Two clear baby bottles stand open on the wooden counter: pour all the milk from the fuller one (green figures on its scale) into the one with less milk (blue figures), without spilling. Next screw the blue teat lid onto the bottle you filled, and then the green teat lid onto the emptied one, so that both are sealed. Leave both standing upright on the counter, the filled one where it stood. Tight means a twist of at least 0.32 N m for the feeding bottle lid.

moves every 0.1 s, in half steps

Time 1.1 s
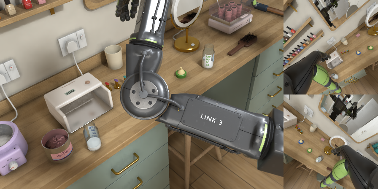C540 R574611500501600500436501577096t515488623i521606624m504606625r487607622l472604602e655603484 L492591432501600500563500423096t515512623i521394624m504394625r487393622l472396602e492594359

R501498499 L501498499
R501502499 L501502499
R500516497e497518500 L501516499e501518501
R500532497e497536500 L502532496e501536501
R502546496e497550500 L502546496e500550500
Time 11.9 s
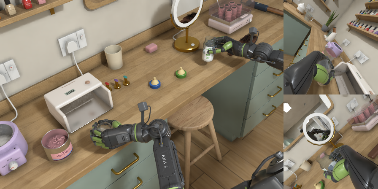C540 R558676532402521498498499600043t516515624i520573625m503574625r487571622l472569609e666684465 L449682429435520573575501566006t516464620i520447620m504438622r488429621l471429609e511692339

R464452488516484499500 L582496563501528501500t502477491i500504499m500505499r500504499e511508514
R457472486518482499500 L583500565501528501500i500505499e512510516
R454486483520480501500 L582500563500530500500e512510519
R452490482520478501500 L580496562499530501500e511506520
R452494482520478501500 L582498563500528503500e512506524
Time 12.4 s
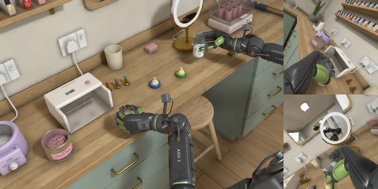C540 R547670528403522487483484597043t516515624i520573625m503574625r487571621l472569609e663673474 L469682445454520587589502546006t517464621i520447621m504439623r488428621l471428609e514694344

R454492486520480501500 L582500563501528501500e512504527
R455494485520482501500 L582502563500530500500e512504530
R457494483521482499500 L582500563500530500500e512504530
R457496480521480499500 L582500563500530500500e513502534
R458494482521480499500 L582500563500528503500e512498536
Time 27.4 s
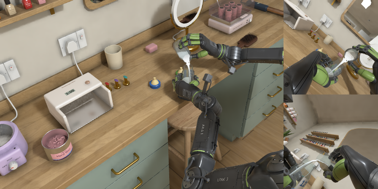C540 R528667509403524506475404485043t517515624i521572625m504573626r487571622l472566609e644664479 L531689494524520595597501475043t516484625i521426626m504426626r488427621l472432609e525693370

R502492493514498503500
R502494493514500503500
R502492493514500503500
R502492490517500503500
R502490487521500505500
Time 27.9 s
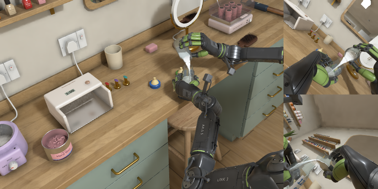C540 R528665508402520508478407472043t517515624i521572625m504573626r487571622l472566609e643663479 L531689494524520595597501475043t516484625i521426626m504426626r488427621l472433609e525693370

R502490487524500505500
R502490487524500505500
R503488486525500506500
R503488483528500506500
R503490483531500507500
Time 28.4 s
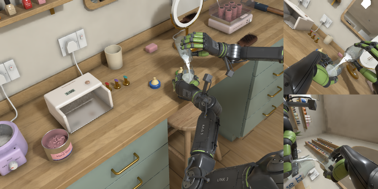C540 R529663505402512513483415451043t517515624i521572625m504573626r487571622l472566609e643663479 L531689494524520595597501475043t516484625i521426626m504426626r488427621l472433609e525693370

R503490483531500507500
R502492484528500506500
R502492487522500506500
R502494490515500505500
hold
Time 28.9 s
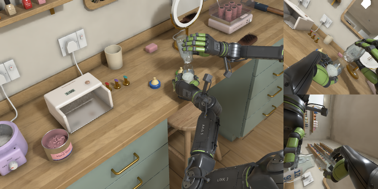C540 R529662502401504515487427433043t517515624i521572625m504573626r487571622l472566609e643662480 L531689494524520595597501475043t516484625i521426626m504426626r488427621l472433609e525693370

R502498496503500500500
R500498497
R499496496
hold
R502496496503498500500
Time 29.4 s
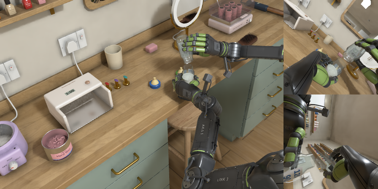C540 R529662502401503515487428432043t517515624i521572625m504573626r487571622l472566609e643662480 L531689494524520595597501475043t516484625i521426626m504426626r488427621l472433609e525693370

hold
R500498497
hold
hold
R499498501490502498500
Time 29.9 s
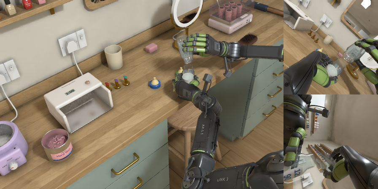C540 R529662502401503514488429431043t517515624i521572625m504573626r487571622l472566609e643662480 L531689494524520595597501475043t516484625i521426626m504426626r488427621l472433609e525693370

R497498506479502495500
R497500508469500493500
R497502511465500492500
R497502511463502490500
R497500511462502492500
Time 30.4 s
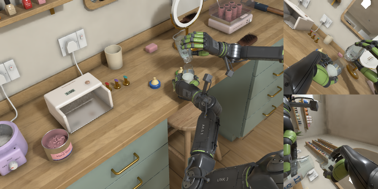C540 R529663505402513513482414453043t517515624i521572625m504573626r487571622l472566609e644663480 L531689494524520595597501475043t516484625i521426626m504426626r488427621l472433609e525693370

R497500511462500492500
R495502513462500492500
R495500510462502492500
R497500506462502492500
R497500503463500490500
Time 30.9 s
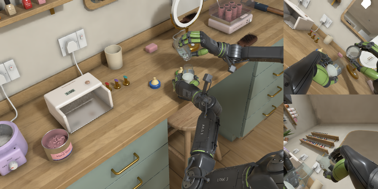C540 R528664508403524506475404487043t517515624i521572625m504573626r487571622l472566609e645663480 L531689494524520595597501475043t516484625i521426626m504426626r488427621l472433609e525693370

R497500497463500490500
R496498493462502492500
R496498490462502492500
R496498490463500490500
R498498489463500490500
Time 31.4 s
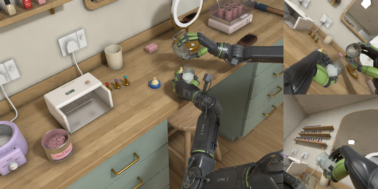C540 R527664507405532498468407517043t517515624i521572625m504573626r487571622l472566609e649663480 L531689494524520595597501475043t516484625i521426626m504426626r488427621l472433609e525693370

R498498489462500492500
R498500489462500492500
R499502490462500492500
R504502493462502492500
R514502498463504493500
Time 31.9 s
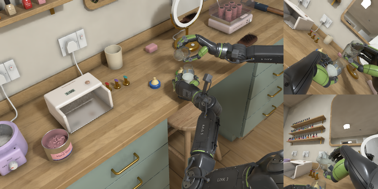C540 R527665505408537484460424551043t517515624i521572625m504573626r487571622l472566609e651664480 L531689494524520595597501475043t516484625i521426626m504426626r488427621l472433609e525693370

R524504502463506493500
R534508507462508495500
R539510512463510496500
R543512514463512496500
R545510513465512498500
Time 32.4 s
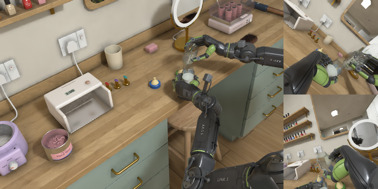C540 R536667508409535479462449577043t517515624i521572625m504573626r487571622l472566609e659673474 L531689494524520595597501475043t516484625i521426626m504426626r488427621l472433609e525693370

R545510513465512498500
R545510515463514496500
R545510515463514496500
R545512515463512496500
R545524515465510498500
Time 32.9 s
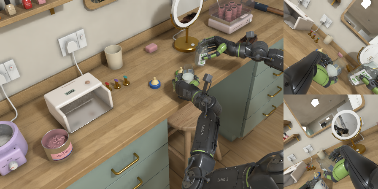C540 R548671513407530478472480594043t517515624i521572625m504573626r487571622l472566609e665683466 L531689494524520595597501475043t516484625i521426626m504426626r488427621l472433609e525693370

R539540512469510499500
R525554506482506498500
R510564502493502498500
R501554499
R500540497
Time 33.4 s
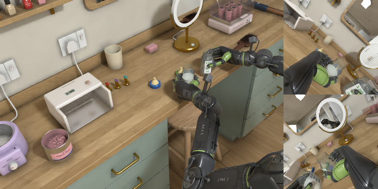C540 R554684515406528478476495597043t517515624i521572625m504573626r487571622l472566609e669686463 L531689494524520595597501475043t516484625i521426626m504426626r488427621l472433609e525693370

R500518497500502500500
R500504497
hold
hold
Rt501522496i500488498m500493498r500498499
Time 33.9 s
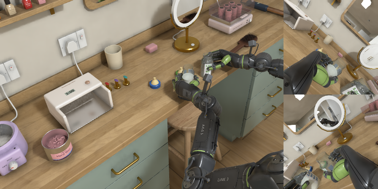C540 R554688515406528479477495597043t517515624i521573625m504573626r487571622l472566609e669687462 L531689494524520595597501475043t516484625i521426626m504426626r488427621l472433609e525693370

Rt499500500i500499500m500499500r500499500
Rt500498500i500502500m500502500r500502500l500502500
Rt500497500i500504500m500504500r500505500l500505500
Rt500493500i500510500m500511500r500513500l500515500
Rt499482499i500521499m500520500r500523500l500524499
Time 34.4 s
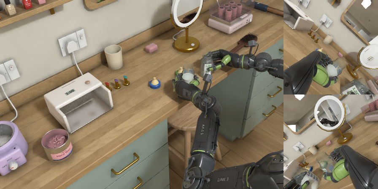C540 R554688515406528479477495597054t517510625i521578626m504578626r487577622l472573610e669687462 L531689494524520595597501475043t516484625i521426626m504426626r488427621l472433609e525693370

Rt499476498i500528498m500527500r500524501l499530493
Rt499483498i500520498m500521499r500518500l501519494
Rr500510499l500510495
Rt500499500r500506499
hold
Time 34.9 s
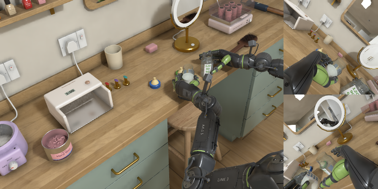C540 R554688515406528479477495597096t515487623i521606624m503606625r487605622l472603603e669687462 L531689494524520595597501475043t516484625i521426626m504426626r488427621l472433609e525693370

Rt500501500l500501499
hold
hold
hold
hold
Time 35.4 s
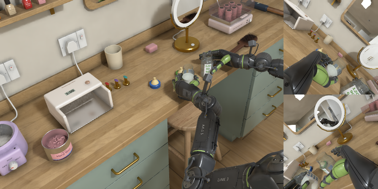C540 R554688515406528479477495597096t515488623i521606624m503606625r487606622l473601604e669687462 L531689494524520595597501475043t516484625i521426626m504426626r488427621l472433609e525693370

hold
hold
hold
hold
hold
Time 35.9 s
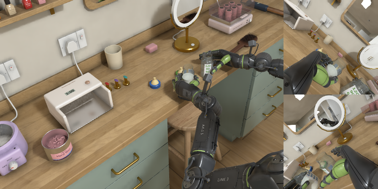C540 R554688515406528479477495597096t515488623i521606624m503606625r487606622l473601604e669687462 L531689494524520595597501475043t516484625i521426626m504426626r488427621l472433609e525693370

hold
hold
hold
hold
hold
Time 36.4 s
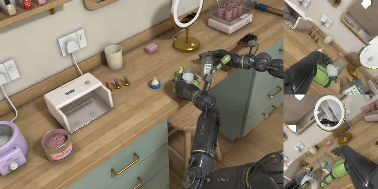C540 R554688515406528479477495597096t515488623i521606624m503606625r487606622l472601604e669687462 L531689494524520595597501475043t516484625i521426626m504426626r488427621l472433609e525693370

hold
hold
hold
hold
hold
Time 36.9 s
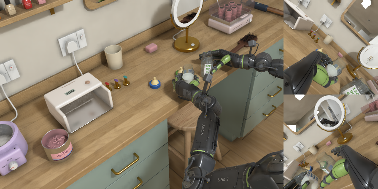C540 R554688515406528479477495597096t515488623i521606624m503606625r487606622l472601604e669687462 L531689494524520595597501475043t516484625i521426626m504426626r488427621l472433609e525693370

hold
hold
hold
hold
hold
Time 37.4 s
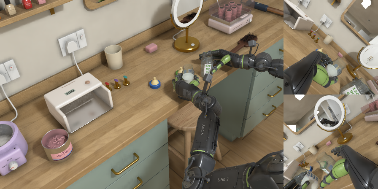C540 R554688515406528479477495597096t515488623i521606624m503606625r487606622l472602604e669687462 L531689494524520595597501475043t516484625i521426626m504426626r488427621l472433609e525693370

hold
hold
hold
hold
hold
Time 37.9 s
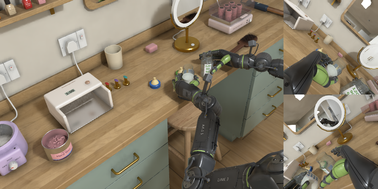C540 R554688515406528479477495597096t515488623i521606624m503606625r487606622l472602604e669687462 L531689494524520595597501475043t516484625i521426626m504426626r488427621l472433609e525693370

hold
hold
hold
hold
hold
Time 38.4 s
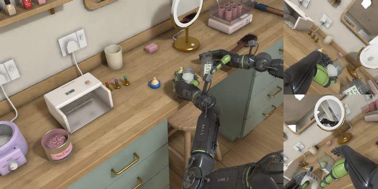C540 R554688515406528479477495597096t515488623i521606624m503606625r487606622l472602604e669687462 L531689494524520595597501475043t516484625i521426626m504426626r488427621l472433609e525693370

hold
hold
hold
hold
R513490499e510494502
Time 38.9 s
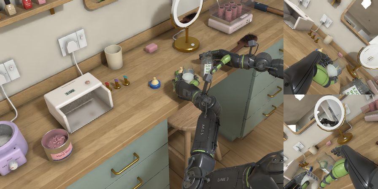C540 R554688515406528479477495597096t515488623i521606624m503606625r487606622l472602603e669687462 L531689494524520595597501475043t516484625i521426626m504426626r488427621l472433609e525693370

R535474505e532480505
R545452515503496494500e542458521
R537428528509494486500e531436539
R513414537513490479500e503430550
R489414541516488474500
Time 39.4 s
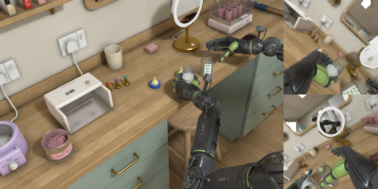C540 R562674521410537477472492596096t515488623i521606624m504607625r487606622l472603603e675675469 L531689494524520595597501475043t516484625i521426626m504426626r488427621l472433609e525693370

R472418540518488469500
R465420539519488468500
R461426534521486469500
R458436528519486471500
R453450514519488471500
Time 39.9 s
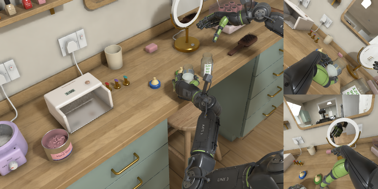C540 R553657531427564475457486589096t515488623i521606624m504607625r487606622l472603603e657659481 L531689494524520595597501475043t516484625i521426626m504426626r488427621l472433609e525693370

R445466494519488471500
R437490474519486471500
R428508458519486471500
R424520448519486471500
R421526440519484471500
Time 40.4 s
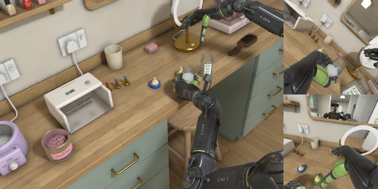C540 R536656525451585480442485580096t515488623i521606624m504607625r487606622l472603603e638649483 L531689494524520595597501475043t516484625i521426626m504426626r488427621l472433609e525693370

R420530438518484472500
R418530437518484472500
R417530438519486471500
R417530438519486471500
R418534437518484472500
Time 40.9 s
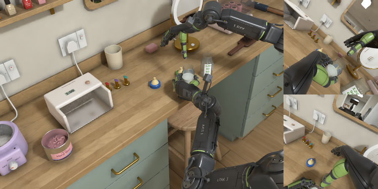C540 R515666509478597490427491568096t515488623i521606624m504607625r487606622l472603603e615643477 L531689494524520595597501475043t516484625i521426626m504426626r488427621l472433609e525693370

R420538438518484472500
R428546444518486475500
R443558454515490481500
R467562471509494489500
R488556487504496496500
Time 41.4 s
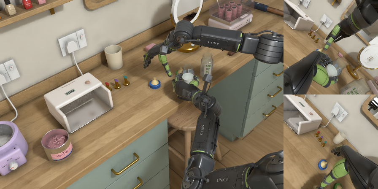C540 R499681497499600501419498559096t515488623i521606624m504607625r487606622l472603603e594640462 L531689493524520595597501475043t516484625i521426626m504426626r488427621l472433609e525693370

R500538497e493508496
R503516500e500500500
hold
hold
hold
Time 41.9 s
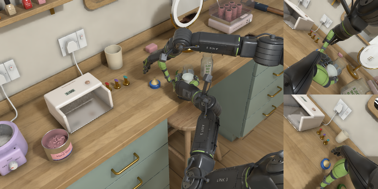C540 R499686497499600502419498558096t515488623i521606624m504607625r487606622l472603603e594641462 L531689493524520595597501475043t516484625i521426626m504426626r488427621l472433609e525693370

hold
R503498497
hold
hold
hold
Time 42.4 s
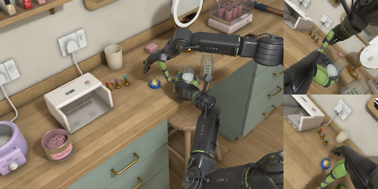C540 R499686497499600502419498558096t515488623i521606624m504607625r487606622l472603603e594642462 L531689493524520595597501475043t516484625i521426626m504426626r488427621l472433609e525693370

hold
hold
hold
hold
hold
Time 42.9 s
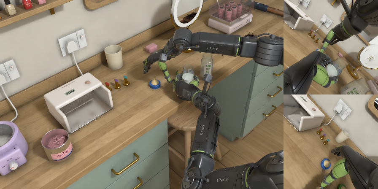C540 R499686497499600502419498558096t515488623i521606624m504607625r487606622l472603603e594642462 L531689493524520595597501475043t516484625i521426626m504426626r488427621l472433609e525693370

hold
hold
hold
hold
hold
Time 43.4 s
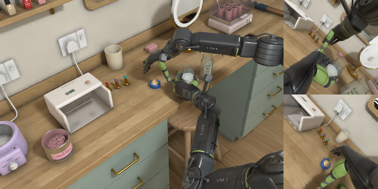C540 R499686497499600502419498558096t515488623i521606624m504607625r487606622l472603603e594642462 L531689493524520595597501475043t516484625i521426626m504426626r488427621l472433609e525693370

hold
hold
hold
hold
hold
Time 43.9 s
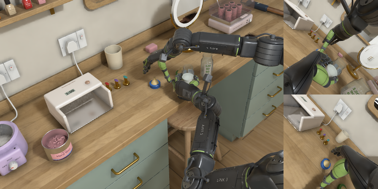C540 R499686497499600502419498558096t515488623i521606624m504607625r487606622l472603603e594642462 L531689493524520595597501475043t516484625i521426626m504426626r488427621l472433609e525693370

hold
hold
hold
hold
hold
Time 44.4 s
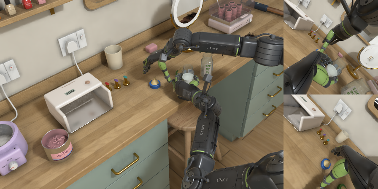C540 R499686497499600502419498558096t515488623i521606624m504607625r487606622l472603603e594642462 L531689493524520595597501475043t516484625i521426626m504426626r488427621l472433609e525693370

hold
hold
hold
hold
hold
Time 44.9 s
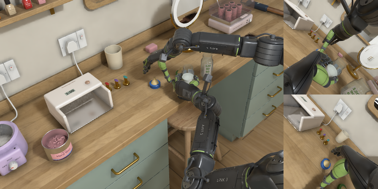C540 R499686497499600502419498558096t515488623i521606624m504607625r487606622l472603603e594642462 L531689493524520595597501475043t516484625i521426626m504426626r488427621l472433609e525693370

hold
hold
hold
hold
hold
